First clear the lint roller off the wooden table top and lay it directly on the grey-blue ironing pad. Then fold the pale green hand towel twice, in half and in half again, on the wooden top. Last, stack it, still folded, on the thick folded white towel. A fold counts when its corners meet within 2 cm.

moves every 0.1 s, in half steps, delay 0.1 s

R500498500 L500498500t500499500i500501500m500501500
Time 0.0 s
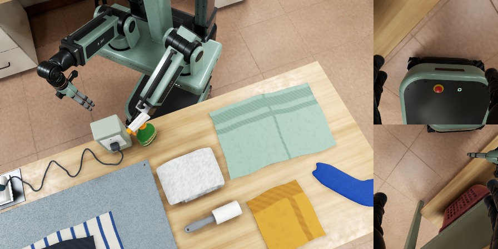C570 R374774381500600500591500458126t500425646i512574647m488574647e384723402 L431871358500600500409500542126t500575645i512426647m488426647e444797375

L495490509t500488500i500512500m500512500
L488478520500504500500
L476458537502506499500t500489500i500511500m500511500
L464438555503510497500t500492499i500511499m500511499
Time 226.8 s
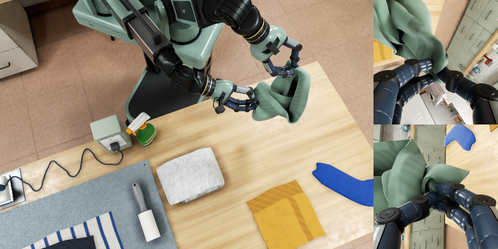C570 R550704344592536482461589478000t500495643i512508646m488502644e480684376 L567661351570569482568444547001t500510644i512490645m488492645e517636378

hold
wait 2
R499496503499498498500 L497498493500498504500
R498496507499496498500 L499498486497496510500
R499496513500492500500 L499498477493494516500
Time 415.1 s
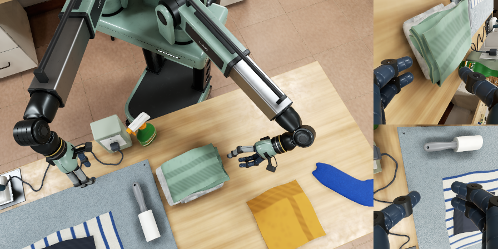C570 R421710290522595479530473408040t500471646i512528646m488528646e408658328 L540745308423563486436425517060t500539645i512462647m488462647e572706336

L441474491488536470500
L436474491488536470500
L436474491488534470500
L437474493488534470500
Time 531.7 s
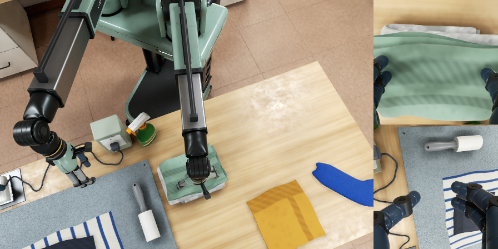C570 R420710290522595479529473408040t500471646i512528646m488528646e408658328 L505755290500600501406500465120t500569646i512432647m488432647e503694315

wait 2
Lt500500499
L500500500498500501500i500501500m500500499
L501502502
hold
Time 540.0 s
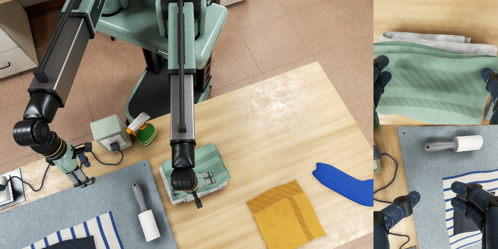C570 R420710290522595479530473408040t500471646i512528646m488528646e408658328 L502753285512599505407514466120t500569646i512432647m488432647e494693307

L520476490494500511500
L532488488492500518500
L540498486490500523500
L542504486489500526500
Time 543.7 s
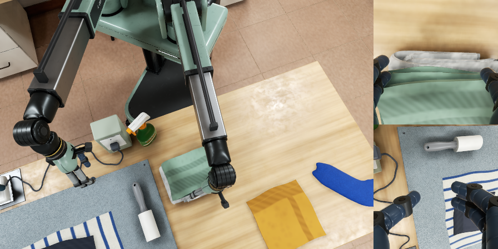C570 R420710290522595479530473408040t500471646i512528646m488528646e408658328 L516756282490599496407490465116t500567646i512434647m488433646e517695309

L504452505t500494499i500511499m500512500
L511458511498500507500t500496500i500511500m500512500
L519466516494500513500t500496500i500512500m500511500
L528478523493500520500t500495500i500512500m500512500
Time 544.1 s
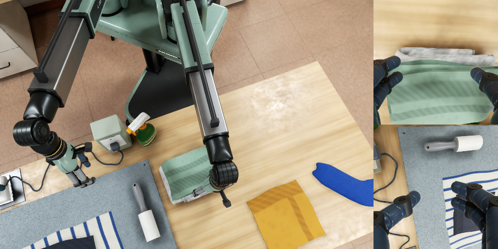C570 R420710290522595479530473408040t500471646i512528646m488528646e408658328 L517749283490599496407489465088t500555646i512449646m488450647e518689310

L534486527492500523500t500492500i500512500m500511500
L538490530492502523500t500491500i500505500m500505500
L538492530492502523500t500491500i500505500m500505500
L538492530492500523500t500491500
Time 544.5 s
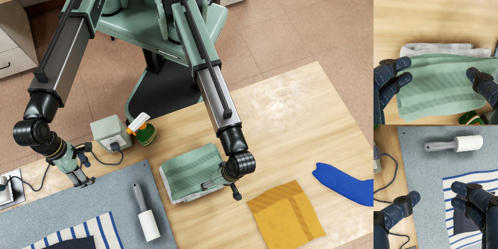C570 R420710290522595479530473408040t500471646i512528646m488528646e408658328 L522746287477597491409476466069t500548646i512461647m488462647e529688316

L538492530492500523500t500496500i500501500m500501500
L538494530492500523500t500495499i500507499m500507499
L538494530492500523500t500496500i500501500m500501500
L538494530492500523500t500493499i500505499m500505499
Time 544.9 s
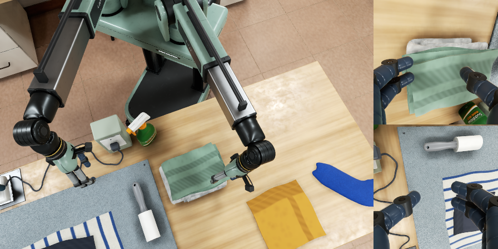C570 R420710290522595479530473408040t500471646i512528646m488528646e408658328 L529745292465593487413462468059t500540646i512464646m488464647e540689323

L538492530492500523500t500498500i500498500m500498500
L538492530490500523500m500498500
L538494530490500523500
L535498529492500523500
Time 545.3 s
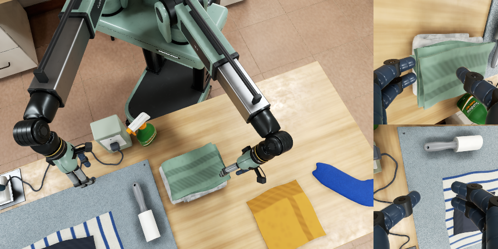C570 R421710290522595479530473408040t500471646i512528646m488528646e408658328 L535744297452586482419449470053t500536645i512466646m488466646e552692329

L532502526492502523500
L524508523492502523500
L517516517492500523500
L510524513493500520500
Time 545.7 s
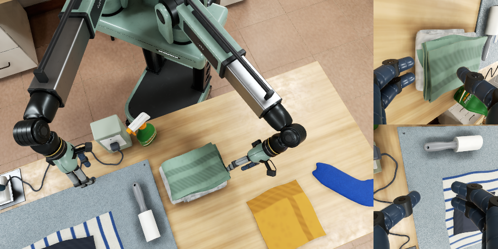C570 R421710290522595479530473408040t500471646i512528646m488528646e408658328 L541745301441578478427437473055t500537645i512464646m488465646e562696335

L506532510493500520500
L501536508493500520500
L498538507493500520500
L498540507493500520500
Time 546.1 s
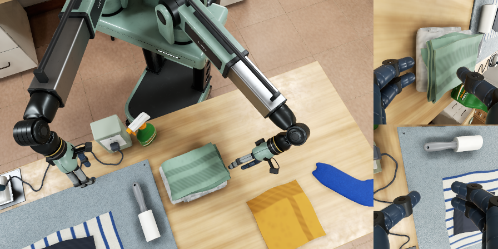C570 R421710290522595479530473408040t500471646i512528646m488528646e408658328 L542750303432569475436427476055t500537645i512464646m488465646e568705338

L498540507492500518500
L498540505492500518500
L495536504494500517500
L487530501495500515500
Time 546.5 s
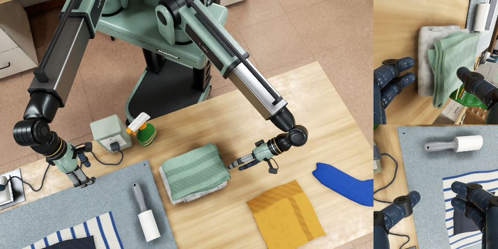C570 R421710290522595479530473408040t500471646i512528646m488528646e408658328 L542757304424559472444419480055t500537645i512464646m488465646e572716340

L480524499497500510500
L472516494
L471510492
L478504494
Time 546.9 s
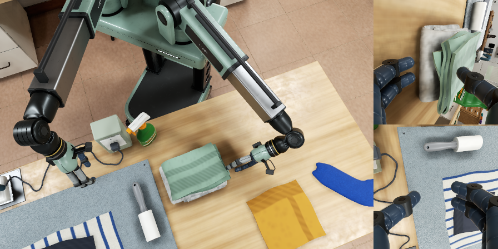C570 R421710290522595479530473408040t500471646i512528646m488528646e408658328 L539761303420553471450415482055t500537645i512464646m488465646e572723340

L488500496
hold
hold
hold
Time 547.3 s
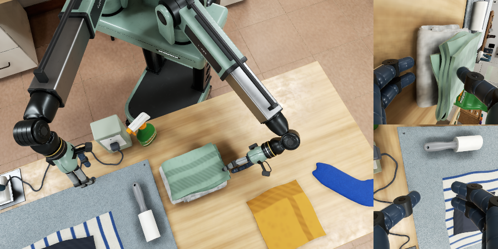C570 R421710290522595479530473408040t500471646i512528646m488528646e408658328 L536762302420553471450415482055t500537645i512464646m488465646e569724339

L490498497498500505500
L483498494497500508500
L476498492495500510500
L475498491495500510500
L476496492494500513500
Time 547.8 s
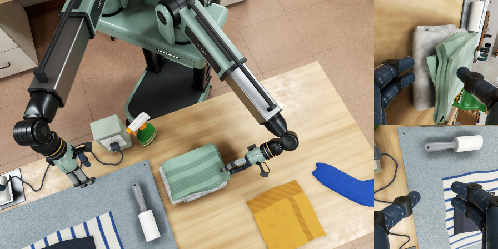C570 R421710290522595479530473408040t500471646i512528646m488528646e408658328 L534762301419550470453413483055t500537645i512464646m488465646e568725339

L480494493494498513500
L488490496496498512500
L496488500495500510500
L499486503495500510500
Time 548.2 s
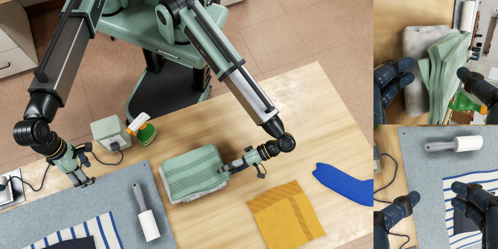C570 R421710290522595479530473408040t500471646i512528646m488528646e408658328 L531761300415543468460410485055t500537645i512464646m488463646e567728339

L501486502495500510500
L501486502495500510500
L501486502495500510500
L501484502496500512500
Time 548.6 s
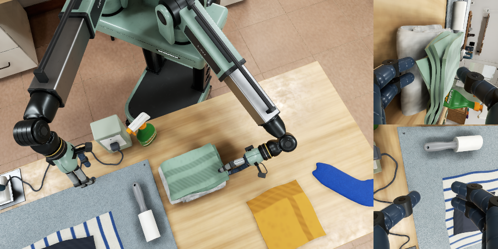C570 R421710290522595479530473408040t500471646i512528646m488528646e408658328 L531759300413537467465407487055t500537645i512464646m488463646e569730339

L501484502496500512500
L501486502495500510500
L501488502497500508500
L501490502498500505500m500502501
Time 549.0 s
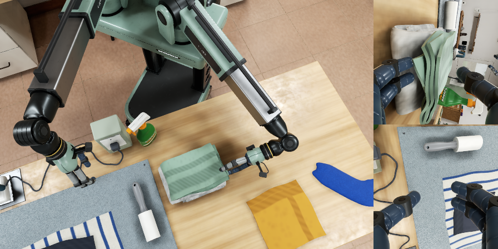C570 R421710290522595479530473408040t500471646i512528646m488528646e408658328 L531757300411530466472405490056t500537645i512464646m488463646e570731340

hold
hold
hold
hold
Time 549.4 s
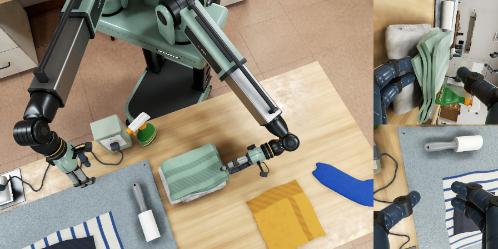C570 R421710290522595479530473408040t500471646i512528646m488528646e408658328 L532756301410528466474404491055t500537645i512464646m488464647e571731340

L497502499
L497506499501500502500
L497510499m500500499
L497510499
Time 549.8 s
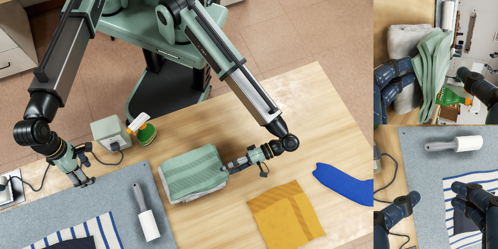C570 R421710290522595479530473408040t500471646i512528646m488528646e408658328 L532757300410527466474404490055t500537645i512464646m488465647e571732340

L501506502
L503502503m500499500
L505494502
L503486503
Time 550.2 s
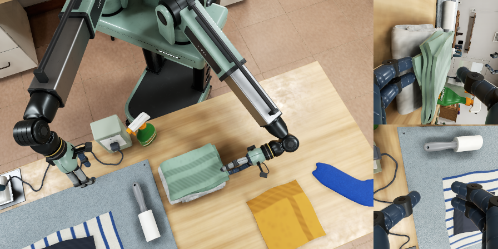C570 R421710290522595479530473408040t500471646i512528646m488528646e408658328 L532758300410527466475404490055t500537645i512464646m488465646e572734339

L501478502
L498476501
L496476500
L493480498
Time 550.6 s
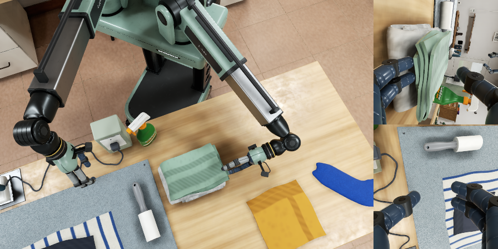C570 R421710290522595479530473408040t500471646i512528646m488528646e408658328 L533755301410527466475404490055t500537645i512464646m488464647e572731340

hold
hold
L498496501
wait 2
L496496500
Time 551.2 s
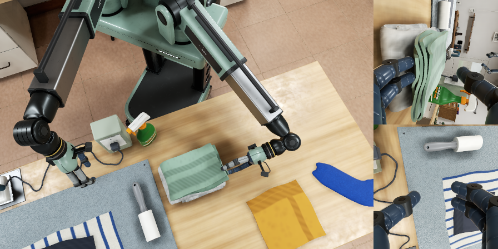C570 R421710290522595479530473408040t500471646i512528646m488528646e408658328 L532753300410527466475404490055t500537645i512464646m488464647e571729340

L490494497
L488494496
L487494494
L487496494
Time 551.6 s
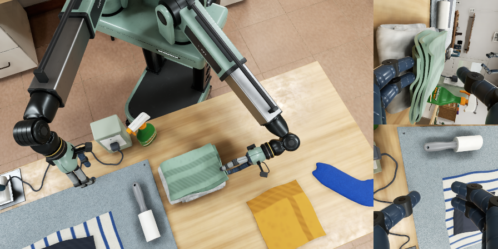C570 R421710290522595479530473408040t500471646i512528646m488528646e408658328 L531753300410527466475404490055t500537645i512464646m488464647e570729339

L487496494
L487498494
L490498495
L492498497
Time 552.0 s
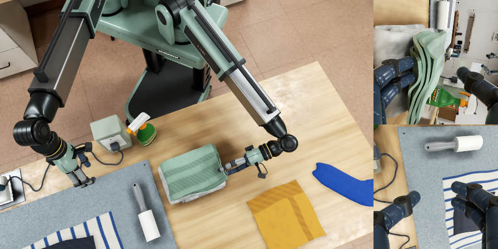C570 R421710290522595479530473408040t500471646i512528646m488528646e408658328 L529752299410527466475404490055t500537645i512464646m488464647e569729338

hold
hold
hold
L494500500504502488500t500497500i500504500m500504500
L490502497508502476500i500502500m500503500
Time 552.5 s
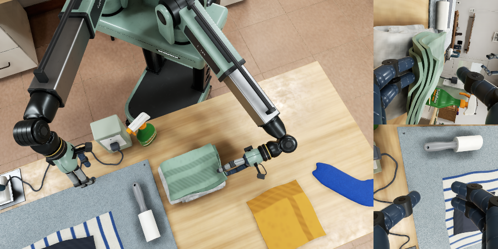C570 R421710290522595479530473408040t500471646i512528646m488528646e408658328 L528753298410527466475404490055t500537645i512464646m488464647e568729338

L488502496510502466500t500496500i500504500m500504500
L488502496513500463500t500495500i500505500m500505500
L488504498513500463500m500505500
L491504499513500463500t500495500i500509500m500505500
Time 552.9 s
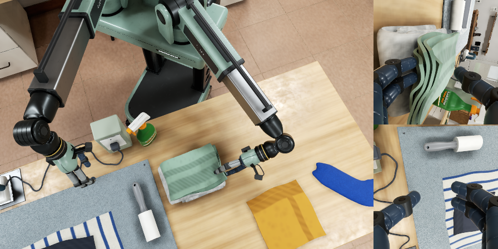C570 R421710290522595479530473408040t500471646i512528646m488528646e408658328 L527754298417546470457411484046t500532645i512468646m488469647e564722337

L493506498513500463500t500495500i500504500m500505500
L493504498512500465500i500505500m500505500
L497504499511500472500t500495500i500504500m500505500
L498504501507500480500t500496500i500509500m500505500
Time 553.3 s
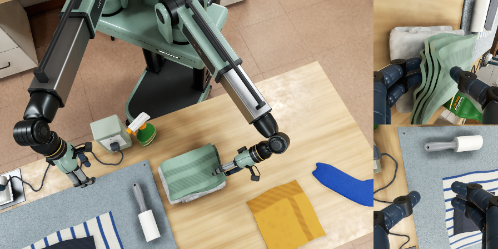C570 R421710290522595479530473408040t500471646i512528646m488528646e408658328 L526756298428565474439424478035t500527645i512474646m488474647e557713335

L503506501t500496500i500504500m500505500
L503504503t500490500i500509500m500510500
L503504503t500498500i500501500m500502500
L503502503t500494499i500504499m500504499
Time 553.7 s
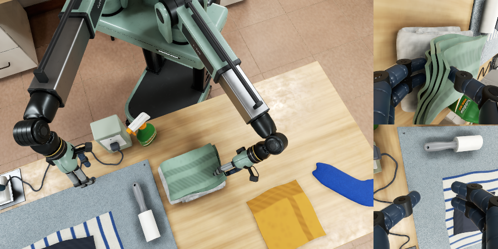C570 R421710290522595479530473408040t500471646i512528646m488528646e408658328 L527757298433570475434428476021t500520645i512482646m488481647e554711334

Lt500495500i500504500m500505500
L501500502t500497499i500502499m500503499
Lt500495498i500504499m500505498
Lt500492497i500507498m500507498
